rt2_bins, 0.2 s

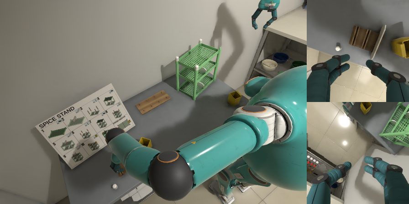R 421 -337 376, 0 0 -100, 73 68 0, 28, tips 0 -23 145, 12 22 146, -12 22 147. L 273 638 133, 5 11 -99, 27 -96 -10, 36, tips 0 27 145, 12 -26 147, -12 -26 147. Base. Camera -89 596 883, 60 -26 -76, -52 -85 -12

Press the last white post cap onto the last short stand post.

0 128 128 128 128 128 128 199 128 128 128 128 128 128 128 128 128 122 163 114 129 125 122 182 128 128 128 128 128 128 128 128 128 128 128 128
